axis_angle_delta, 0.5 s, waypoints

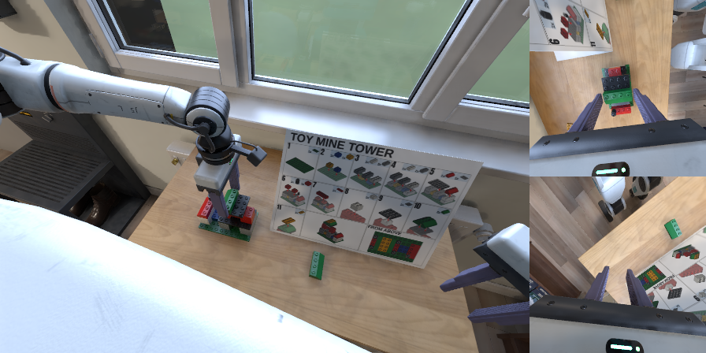R 320 -271 176, 0 0 -100, 65 76 0, 40. L 370 219 135, 0 1 -100, -99 -11 0, 73. Base. Head 22 52. Camera 140 28 593, 57 23 -79, 38 -93 0

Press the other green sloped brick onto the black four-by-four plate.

right position: 0.0 0.0 0.0; rotation: 0.57 0.82 0.11 0.1
left position: -0.1 -0.6 2.8
base: 0.0 0.0 0.0
